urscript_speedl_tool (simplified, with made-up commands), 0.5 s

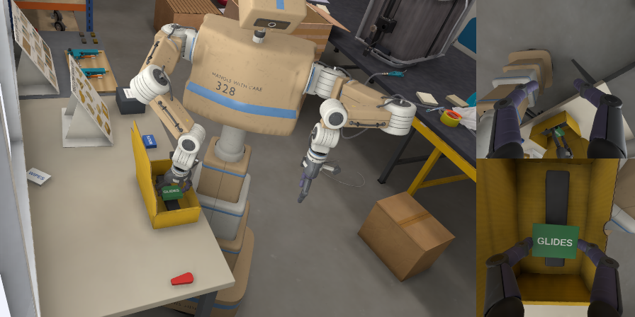R -11 1077 1080, -10 96 25, 92 0 39, 67, tips 0 -43 146, 0 40 146. L 408 904 1000, 0 100 0, -18 0 -98, 59, tips 0 38 146, 0 -37 146. Base. Camera 1942, 13 62 77, 98 -21 0

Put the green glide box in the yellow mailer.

right: speedl(in_tool([-0.007, 0.000, 0.028, 0.00, 0.00, 0.00]), a=5)
right: rq_move(136)
right: set_thumb([0.000, -0.062, 0.012])
right: set_index([0.000, 0.089, 0.028])
left: speedl(in_tool([0.000, 0.000, 0.000, 0.00, 0.00, 0.00]), a=5)
left: rq_move(136)
left: set_thumb([0.000, 0.000, 0.000])
left: set_index([0.000, 0.000, 0.000])
set_base([0.000, 0.000, 0.000])
